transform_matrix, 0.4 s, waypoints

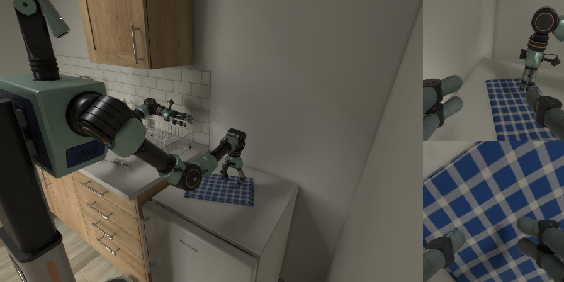R 585 -345 62, 1 2 -100, 5 100 2, 50, tips 0 -37 146, 12 31 146, -12 31 147. L 648 -16 277, 22 -94 -27, -97 -24 3, 61, tips 0 40 146, 12 -38 147, -12 -38 147. Camera -232 -759 683, 76 50 -41, 56 -83 2
right matrix: -0.998 0.055 0.005 0.585 0.055 0.998 0.015 -0.345 -0.004 0.016 -1.000 0.062; gripper: 0.050; thumb: 0.000 -0.037 0.146; index: 0.012 0.031 0.146; middle: -0.012 0.031 0.147
left matrix: 0.094 -0.970 0.224 0.648 -0.251 -0.240 -0.938 -0.016 0.964 0.032 -0.266 0.277; gripper: 0.061; thumb: 0.000 0.040 0.146; index: 0.012 -0.038 0.147; middle: -0.012 -0.038 0.147

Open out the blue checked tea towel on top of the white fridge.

right matrix: -0.944 0.331 0.003 0.562 0.331 0.944 0.001 -0.420 -0.002 0.002 -1.000 0.049; gripper: 0.033; thumb: 0.000 -0.022 0.143; index: 0.012 0.022 0.145; middle: -0.012 0.021 0.145
left matrix: 0.094 -0.970 0.224 0.649 -0.251 -0.241 -0.937 -0.017 0.963 0.031 -0.266 0.277; thumb: 0.000 0.039 0.146
